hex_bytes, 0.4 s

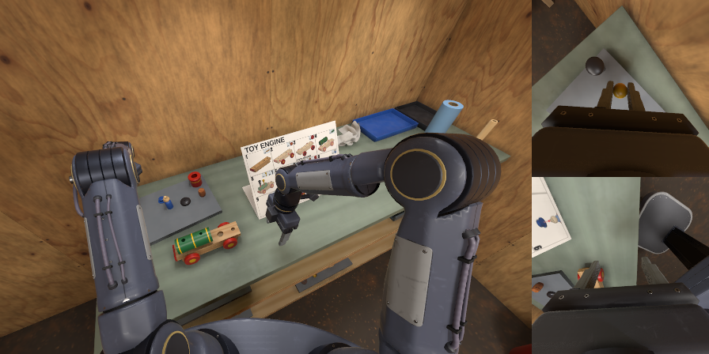R 33 620 361, -16 99 -7, 42 0 -91, 76. L -529 659 558, -32 94 11, 32 0 95, 24. Base. Camera 770, 0 72 69, 100 0 0

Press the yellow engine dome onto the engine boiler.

8008008008008008004F160279267385A812720FFF800800800
